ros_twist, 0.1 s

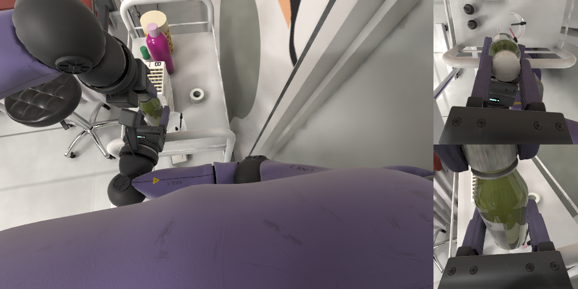R 337 91 899, 95 -25 -17, -25 -97 0, 42. L 332 92 974, 34 -5 -94, -15 -99 0, 29. Camera 97 -7 1264, 35 -6 -93, -17 -99 0

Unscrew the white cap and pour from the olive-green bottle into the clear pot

right_twist: {linear: {x: 0.000, y: 0.000, z: 0.000}, angular: {x: 0.00, y: 0.00, z: 0.00}}
right_gripper: {position: 0.032}
left_twist: {linear: {x: 0.000, y: 0.000, z: 0.000}, angular: {x: 0.00, y: 0.00, z: 0.00}}
left_gripper: {position: 0.044}
